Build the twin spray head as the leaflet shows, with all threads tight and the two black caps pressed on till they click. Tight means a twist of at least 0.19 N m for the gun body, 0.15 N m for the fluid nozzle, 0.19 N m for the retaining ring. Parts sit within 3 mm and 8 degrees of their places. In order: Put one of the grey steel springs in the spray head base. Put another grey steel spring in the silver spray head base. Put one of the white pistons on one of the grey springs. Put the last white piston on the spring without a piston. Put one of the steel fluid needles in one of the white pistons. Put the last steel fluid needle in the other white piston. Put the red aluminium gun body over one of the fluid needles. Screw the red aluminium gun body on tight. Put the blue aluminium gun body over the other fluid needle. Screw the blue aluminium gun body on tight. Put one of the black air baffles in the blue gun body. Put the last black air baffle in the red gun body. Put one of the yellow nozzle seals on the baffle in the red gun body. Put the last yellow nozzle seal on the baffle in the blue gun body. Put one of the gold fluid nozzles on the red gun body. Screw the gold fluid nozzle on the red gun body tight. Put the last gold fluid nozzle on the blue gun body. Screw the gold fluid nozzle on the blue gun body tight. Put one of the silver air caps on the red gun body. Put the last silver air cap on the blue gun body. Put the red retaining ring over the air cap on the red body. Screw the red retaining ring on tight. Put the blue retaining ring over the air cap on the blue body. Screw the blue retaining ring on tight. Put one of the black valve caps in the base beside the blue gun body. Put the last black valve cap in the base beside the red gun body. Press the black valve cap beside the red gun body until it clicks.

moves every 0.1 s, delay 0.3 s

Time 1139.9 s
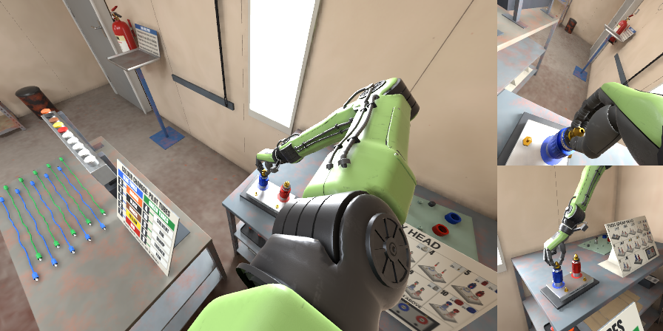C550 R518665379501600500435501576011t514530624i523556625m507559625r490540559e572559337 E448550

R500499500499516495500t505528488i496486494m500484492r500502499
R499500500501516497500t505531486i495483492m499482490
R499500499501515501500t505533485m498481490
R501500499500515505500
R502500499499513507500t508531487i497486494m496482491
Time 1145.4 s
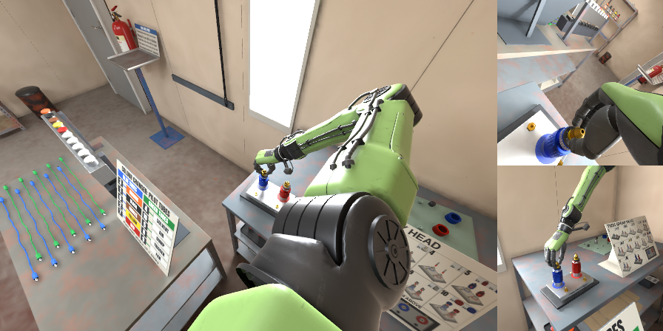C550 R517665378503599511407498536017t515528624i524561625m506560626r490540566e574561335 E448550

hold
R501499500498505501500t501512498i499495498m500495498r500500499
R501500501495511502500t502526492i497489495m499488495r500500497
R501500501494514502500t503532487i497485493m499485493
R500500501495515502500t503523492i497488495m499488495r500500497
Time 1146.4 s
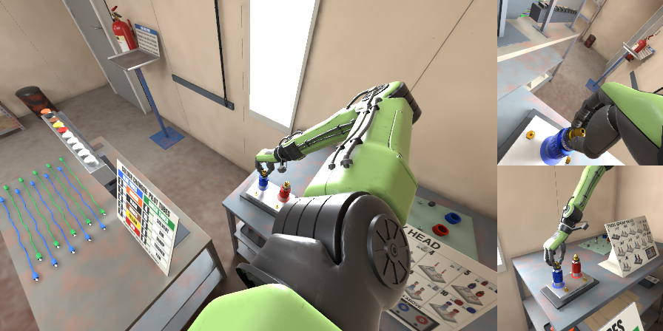C550 R517665379501600501420500560011t513531624i523556625m506559625r490541561e573560336 E448550

R501500501500516501500t509533485i497485493m499482491
R502500502499515502500r500501498
R502499501498515503500t510532485r500501499
R501499500498516499500t510533485m494482490
R500499501499516495500
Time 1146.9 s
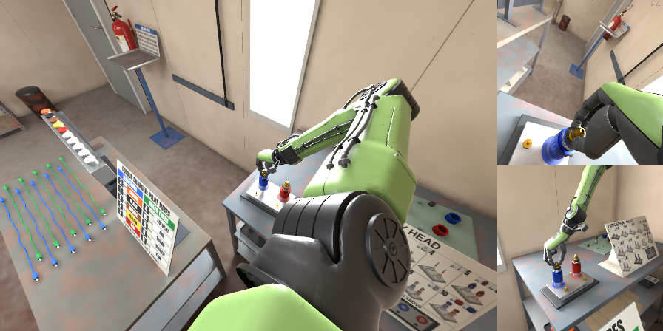C550 R518665379500600499437500578010t511532623i523555624m506559624r490541557e572559337 E448550

R499500501500516495500t512531486m496479489r500501499
R499500501501516499500i495483492m502485492
R500500501500516504500
R500500500499515507500
R500500500499511505500t513531485
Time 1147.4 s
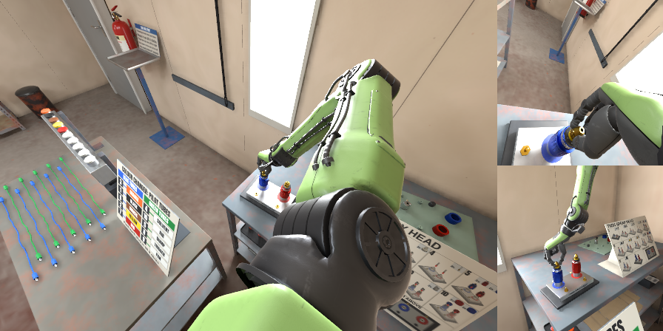C550 R519665379502600498464503593008t511533623i526555625m504557624r490543556e562553343 E448550

hold
hold
hold
Rt507526489m500485493
Rt503511497i496494498m500493498
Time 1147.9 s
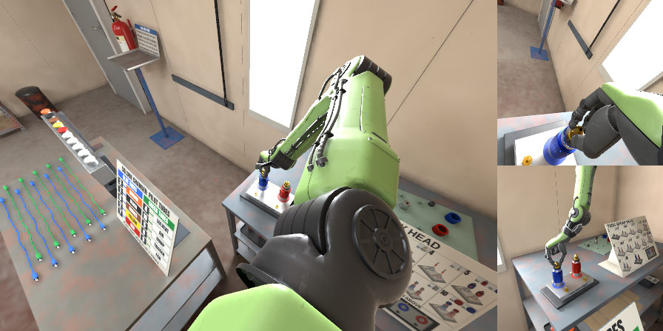C550 R518665379494600498481501598008t516533623i528553624m505559624r490543555e558552345 E448550

Rt500499500i500501500m501500500
Rt500498500i501502500m501502500
Rt500498500i501503500m500504500
Rt500498500i501504500m500505500
Rt500492500i501515500m500510500r500498504
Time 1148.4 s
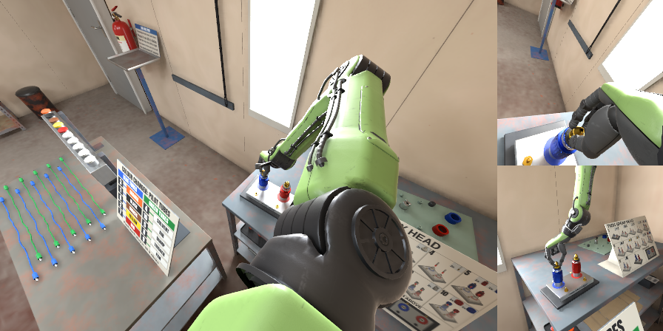C550 R518665379494600498481501598011t516531623i527554624m504559624r490543555e557552345 E448550

R500500500t500491501i499514501m501507501r500499505
Rt500495501i497510501r500499506
Rt500499501i496503501m501501501r500499506
Ri497500500m501501500r500499505
R499500500500495497500t500501500
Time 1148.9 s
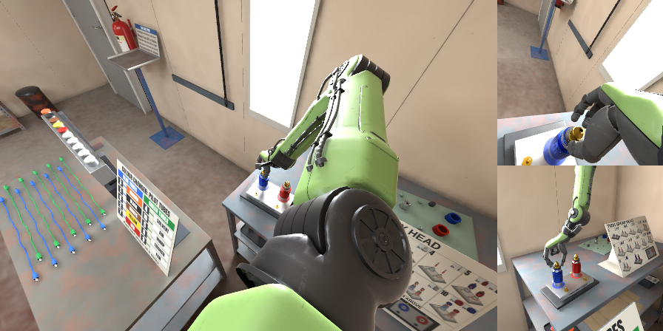C550 R518665379494600497481502598032t516522624i528569625m505569625r490542560e557552345 E448550

R498500500501489494500i499500500
R498499500500485494500
R499499500499484497500r500499501
R502499499499485501500
R502499499501485505500
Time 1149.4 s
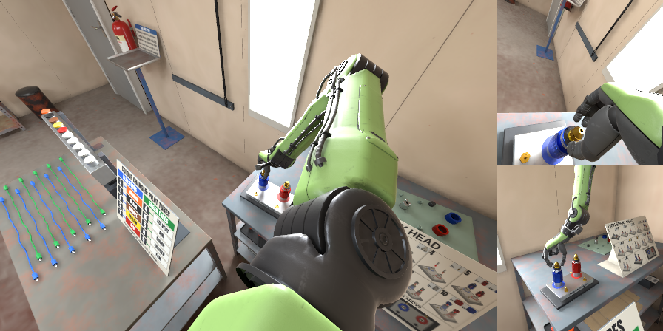C550 R518665379500600498471502596032t516523624i524570625m506571625r490541565e556551345 E448550

R500500499502484504500
R499501499502484500500
R498501499502484498500
R497501499501485498500
R499500500500485499500
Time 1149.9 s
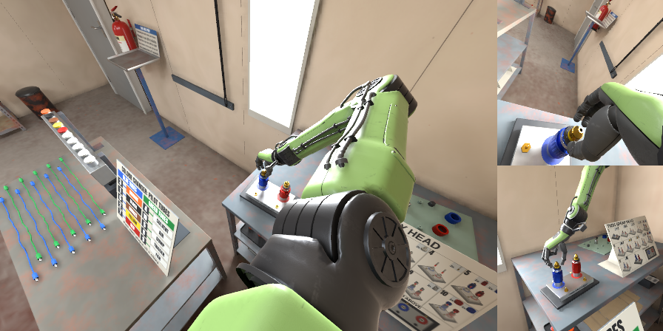C550 R518665379498600498446501584033t516523624i524570626m506571625r490540566e570558338 E448550

R501500500500485500500
R501499500501484501500
R500499499503484500500
R499499498504485499500
R499499498505485498500
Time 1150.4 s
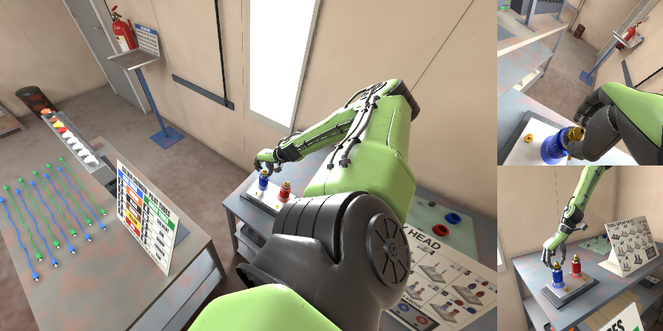C550 R518666379501600500425501566033t516523624i524570626m506571625r490540566e572559337 E448550

R499499498506485498500
R500500498506485498500
R500500498504490498500
hold
R500500500500499500500
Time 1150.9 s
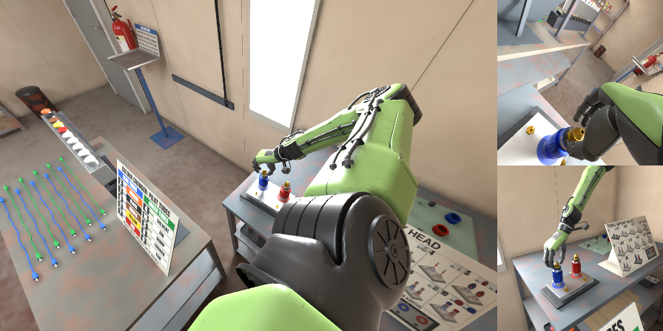C550 R517665378502600509409498542033t516523624i524570626m506571625r490540566e574561335 E448550

R500500500
hold
hold
hold
R500501500
hold
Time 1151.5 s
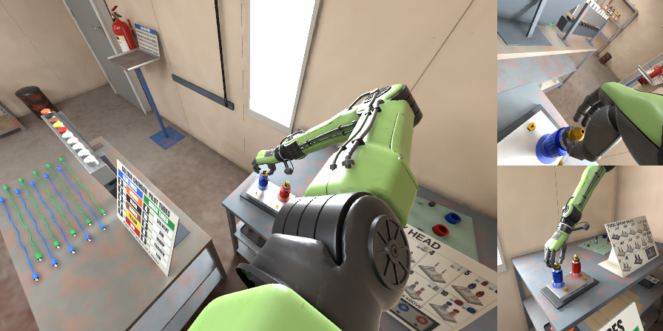C550 R517665378502599511407498536033t516523624i524570626m506571625r490540566e574561335 E448550

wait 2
Rt499505500i500494500m500495500
hold
Rt500505500i500494500m500495500
Rt500504500i500494500m500495500
Rt500504500i500494500m500495500
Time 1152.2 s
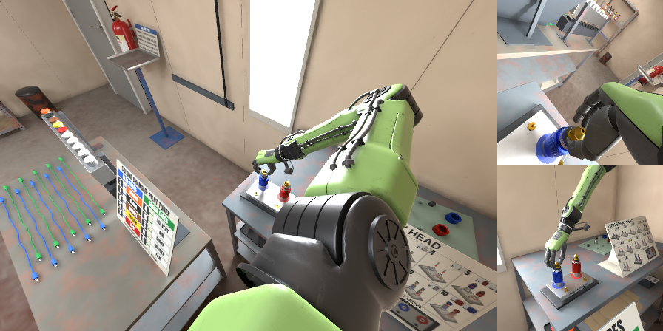C550 R518665378502599511407498536027t515525624i524567626m506568625r490540566e574561335 E448550

Rt500499500i500494500m500495500
Rt500499500i500494500m500495500
R499500500i500494500m500495500
Rt501510498i499495498m500496498r500500499
Rt502523493i497491495m500492495r500500497
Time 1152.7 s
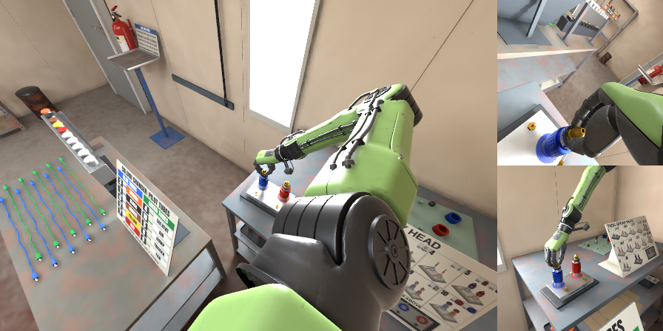C550 R518665378502599511407498536016t515528625i524559626m506561626r490540566e574561335 E448550

Rt504533486i496487493m499487492
Ri497486493r500500497
Rt502527489i498486494r500500497
Rt500528488i497485493m500484492r500500497
R499499501500502500500i497486494r500500497
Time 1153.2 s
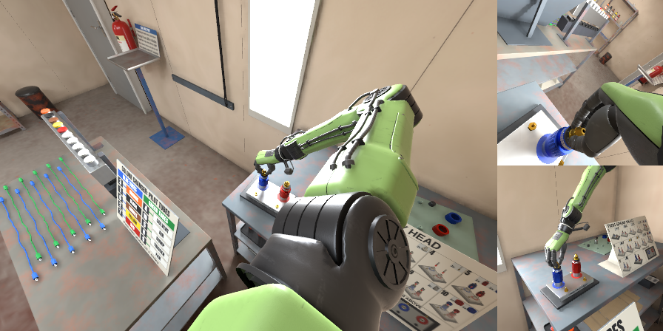C550 R518665378502599511407498536011t516532624i523556625m506559625r490540564e574561335 E448550

R499500502497508501500t500529488r500501497
R500500503495513502500r500501497
R500500502494515502500
R500500502495516502500i496489495r500501498
R500500502496516502500
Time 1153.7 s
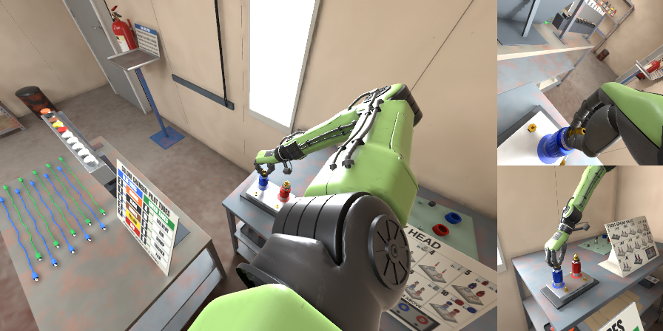C550 R517665378502600508410499543009t516532624i524554624m506559625r490541559e574561335 E448550

R501501502497516501500
R501501502498516500500t504530487r500502499
R501501503499516499500
R502500503500516500500
R502500503500516501500t508530488i499491497m499481491
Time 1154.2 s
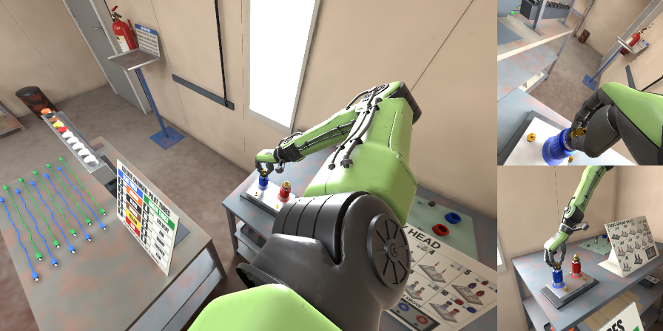C550 R517666378500600500424500566009t512532624i523553624m506561625r490542556e573560336 E448550

R503500503499517502500
R503499503498517502500t511530487i499492497m497480490
R503499503498517498500
R501500503499516495500
R499500504500516496500t511527488i496490495m506485492
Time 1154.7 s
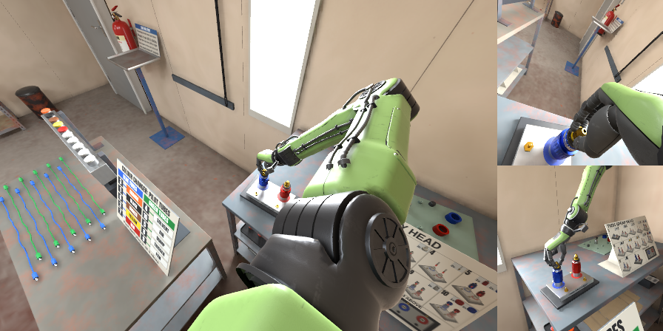C550 R517665378498600498446500584009t509533623i524551624m509562625r490544555e572559337 E448550

R499500504501517500500
R501500505501517504500t505526489i496489495m504486494
R500503506500500500500t503520492m503478490 B500500500
Rt502514495
R499505507499500500500t503509497i497495497 B500500500
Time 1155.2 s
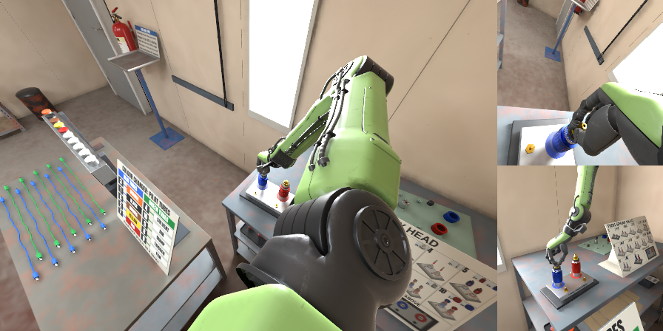C550 R518665379501600497466503594001t516543619i526553624m502565627r490544555e558552346 E448550

R502506509i498498499m507470487 B500500499
R504505507t506511494
Rt505513494i499498500
hold
hold
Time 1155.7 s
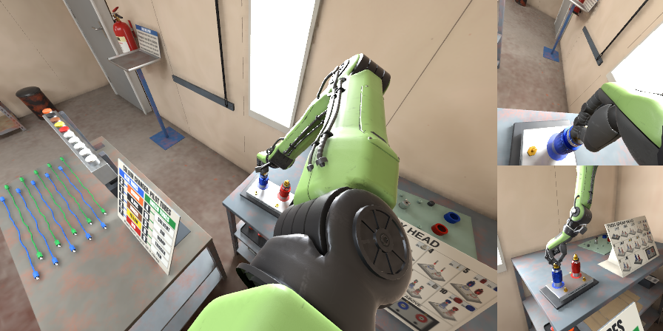C550 R517664378501600498467502595000t513550618i521542619m501568629r490544555e558551347 E448550

Rt502484509i503509505m504499498r500497511
Rt502480512
Rt501483510m503510504
R501498497t502496502i499500500m501498500r500500501
Rt504510494i498494497m499487495r500500497
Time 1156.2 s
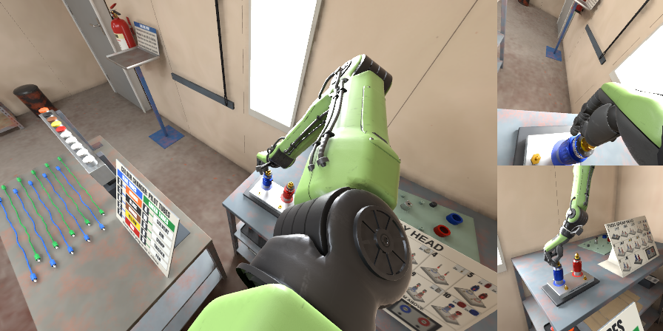C551 R517666377500600496466504594000t514555618i523546623m504555623r490541561e559551343 E448550

R498501502t505516490i497491495m499483493
Rt504506496i500499498m499493496r500500499
Rt502482504i502517503m500509501r500500502
Rt502466505i503527503m500519501r500500503
Rt501465505i502523502m500519501
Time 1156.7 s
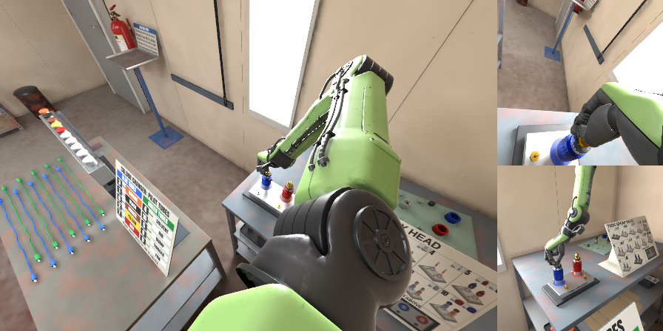C551 R517666377500600497467503594000t513552619i521546623m506557624r490540563e559551343 E448550

Ri500517500
hold
R500500500
hold
hold
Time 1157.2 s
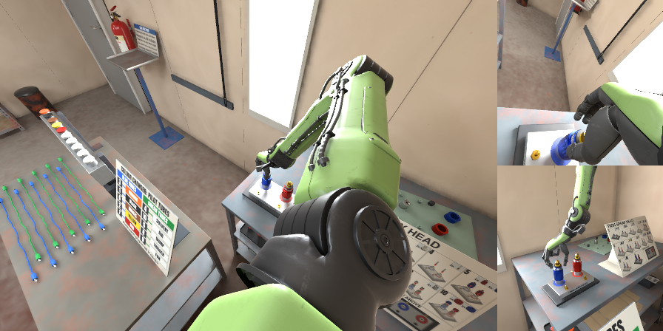C550 R517665377500600497467503594044t515517624i524575625m506578625r490540566e558552344 E448550

R500500500
hold
hold
hold
R503499501501497499500i500499500m500499500
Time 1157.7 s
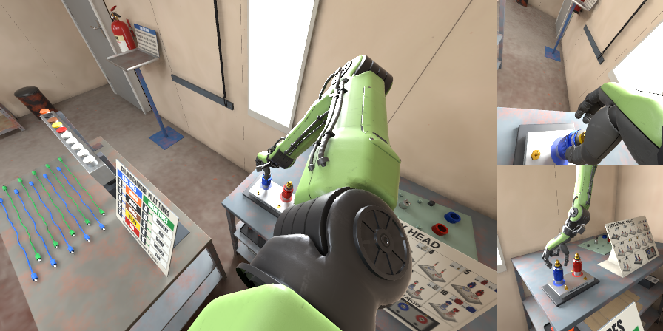C550 R517665377500600496467503594047t515516624i524578625m506578625r490540566e558552344 E448550

R506499503502494499500t500502500i500498500m500498500
R509500504502492499500t501508500i500497500r500500499
R510501504502492499500t500503500i500497500m500498500r500499500
R508502503502493499500t500504500i500496500m500496500
R505501502502494499500t500502500i500498500m500499500
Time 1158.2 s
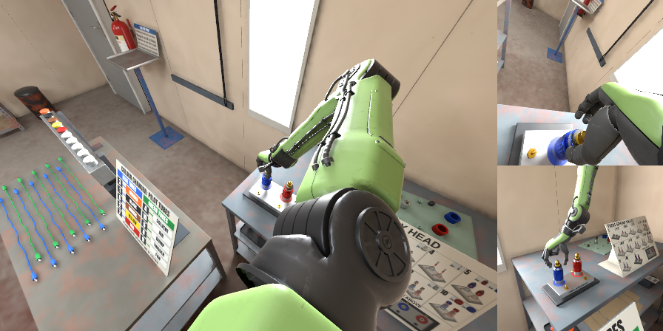C550 R519665378502600498462502592045t515517624i524577626m506577625r490540566e562553343 E448550

R502501501t501514498i499493499m500494499r500501498
Rt500503500i500497500m500498500r500501500
Rt501512497i499492498m500492498r500501498
Rt499493501i500503500m500501501r500500501
Rt499499501i500498500m500498501
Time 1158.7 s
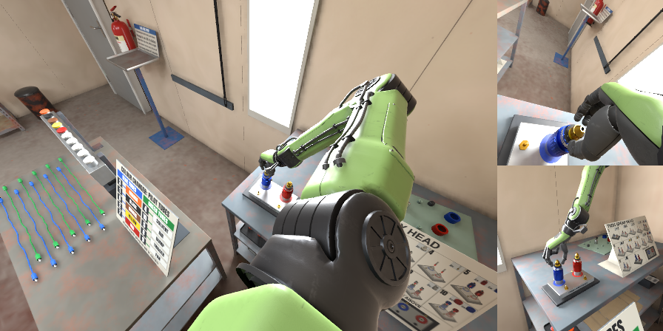C550 R522666380503600501453501588028t516528623i523570625m506572624r490540565e570558338 E448550

Rt499495501i501499501m500498501
R499500500m500496500
Rt500498500i500496500m500495500
Ri500496500m500496500
Ri500496500m500496500
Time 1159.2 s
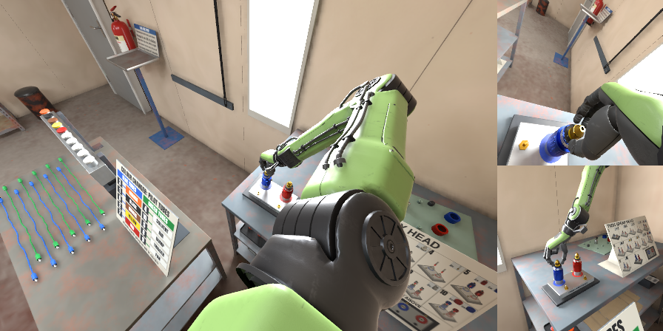C550 R522666380503600501453501588026t515526624i524567625m506568625r490540566e570558338 E448550

Ri500496500m500495500
Ri500496500
Ri500495500m500495500
Rt500501500i500499500m501500500
Rt501509499i499497499m500497499r500500499
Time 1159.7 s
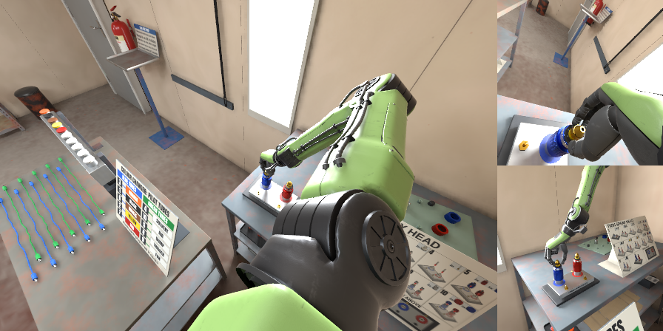C550 R522666380503600501453500588021t515524624i524561625m506561625r490540566e570557338 E448550

Rt502519495i498492497m500492496r500500497
Rt500502500i500496500m500497500r500500501
Ri500497501m500496501
Ri500497501m500501501r500500502
Rt500499501i500494500
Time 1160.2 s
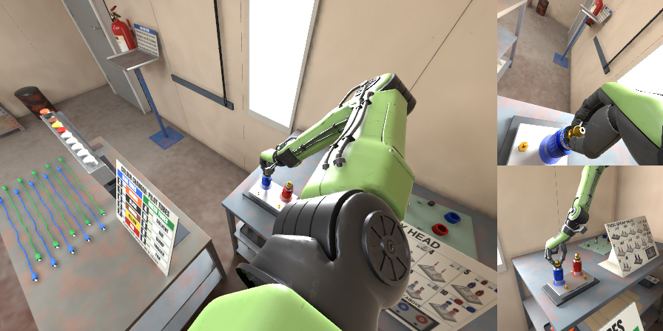C550 R521666380503600501453500588009t515532623i524556624m506557624r490540564e570557338 E448550

Rt501511498i498494498m500493497r500500499
Rt500505500i499495499m500495499
Rt500506500m500495500
R502501500499504501500t501500500i499498499m500495500
R502502500499508502500m501494499r500500501
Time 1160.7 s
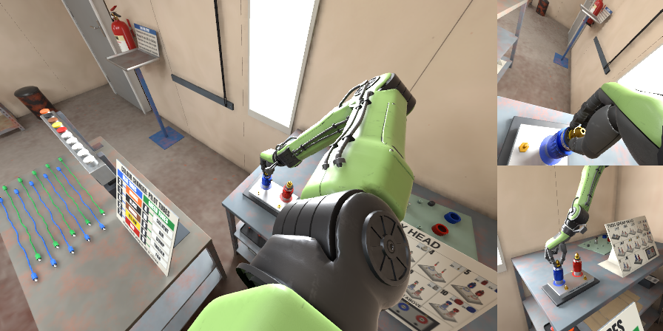C550 R521666380503600501453500588011t514530624i525555626m506557625r490540566e570557339 E448550

R502502500499510502500t503513497i497492498m500494497r500500499
R502502499499510502500t504525493i496487496m499490494r500500497
R502502498499511501500t505533487i495483492m499486491
R503502499499511500500m500484492r500500497
R505503502500511500500t509530487i496490495m500480492r500500497
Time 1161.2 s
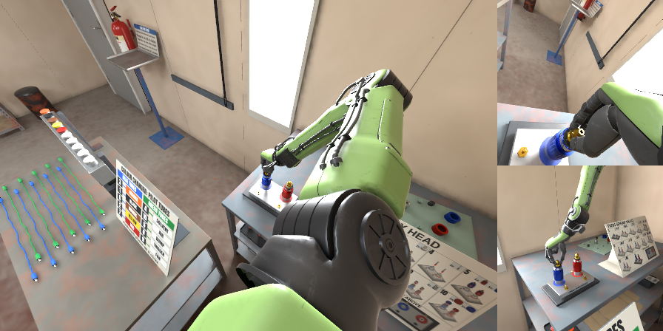C550 R521665381500600500462500593007t513531624i524552626m506555626r490540565e568556340 E448550

R505504507501510501500t509526489i498497498
R509507511501506501500t511519493m494473488r500500497
Ri500499499
R507502497499501501500t505510495m502485492r500501497
Rt504505498i500498499m500492496
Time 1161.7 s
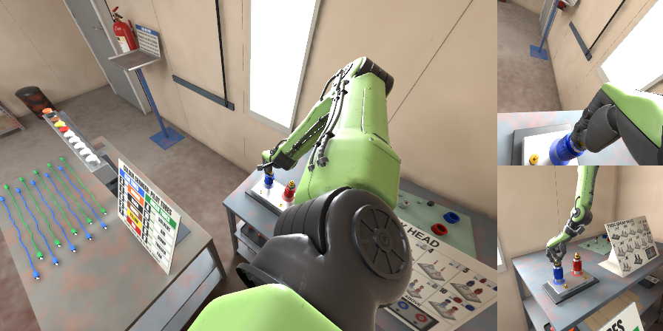C550 R522665381499600501479499598000t512551618i520537620m502557627r490540560e561552345 E448550

R499496494501500500500t504505498r500501498 B500500500
Rt503504498i499496498r500501499
R500501500500500500500i500498498m500496498r500501499
R501502501t504505498i500499499r500501499
Rt503505498
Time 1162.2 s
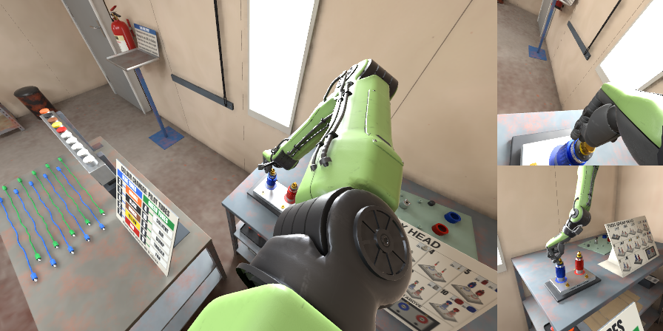C550 R521665381497600501479499598000t514558616i520538620m505542620r490542557e561553344 E448550

Rt503501500i500502501m501499500
Rt502484506i503514505m501512505r500499504
Rt500463509i505533506m500531507r500497507
Rt499455510i503540505m502541507r500497507
Ri505537505m501536508r500499506
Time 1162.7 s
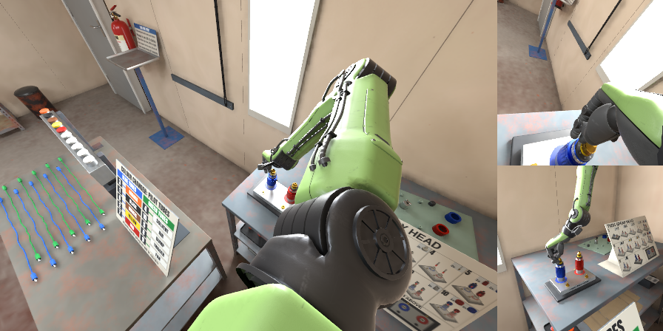C550 R521665380497600500480499598000t516560615i521540621m505540619r490543556e560553344 E448550

R500500501t499457510i505538507m501529508r500500504
Rt502471503i501524502m500513501
Rm500507500
hold
hold
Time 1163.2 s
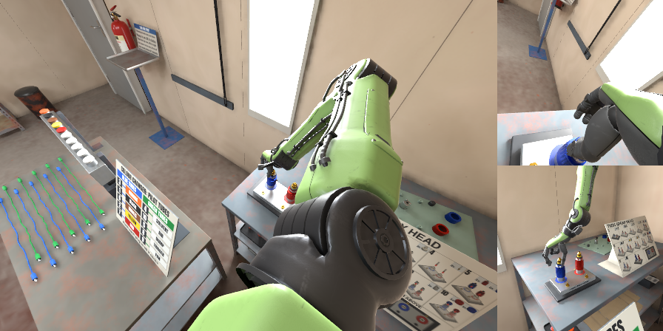C550 R521666380497600500480499598045t515518625i526579626m506578625r490540565e560553343 E448550

hold
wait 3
B498500500
B491500500
B483500500
B484500500
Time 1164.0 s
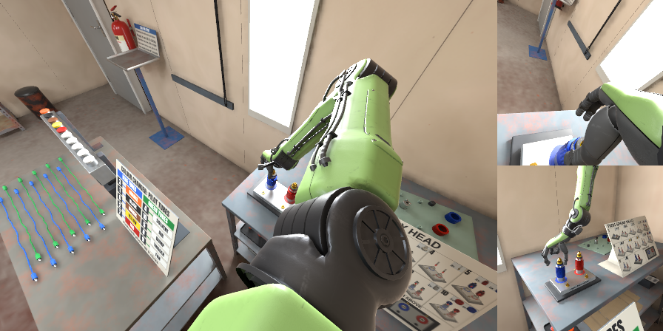C550 R521665380497600500480499598059t515510625i524584626m506584625r490540566e560553343 E448550

hold
hold
hold
hold
hold
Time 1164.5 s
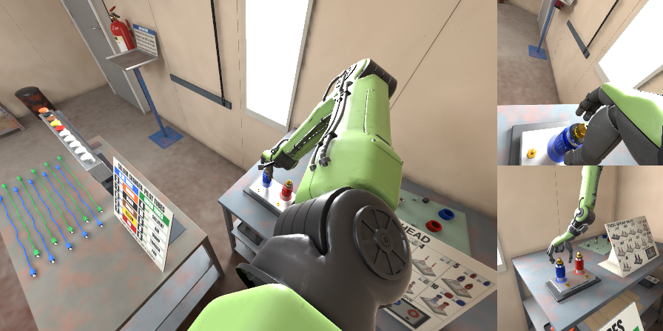C550 R521665381497600500480499598059t515510625i524584626m506584625r490540566e559553344 E448550

hold
hold
hold
hold
R501500502500494498500t500501500
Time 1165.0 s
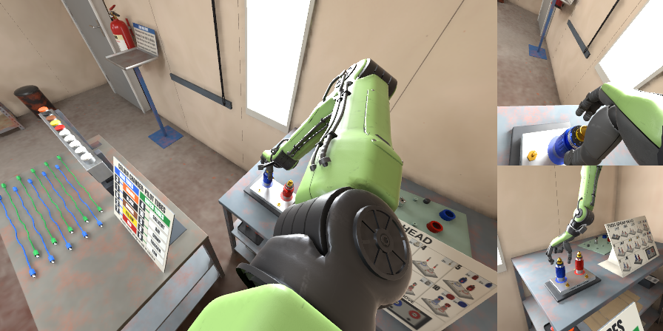C550 R521665380497600500480499598059t515510625i524584626m506584625r490540566e560553344 E448550

R504499502501488496500t501508500i499497500m500497500r500500499
R505499503502485495500t500504500r500500501
R505500504502484496500t500508500i500492500m500491500
R502501504501484496500t500504500i500490500m500495500r500500501
R501501502501486496500t500504500i500495500m500495500
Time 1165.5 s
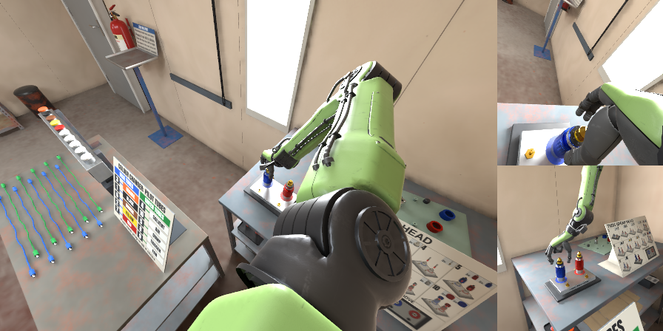C550 R522665381500600500472500596056t515512625i524583626m506583625r490540566e564554342 E448550

R500500501501491497500t500504500i500496500m500495500
Rt500503499i500497499m500498499r500500499
Rt501512497i500492498m500494498r500500498
Rt500503500i500498500m500498500r500500499
Rt501510498i500496499m500495499r500501498
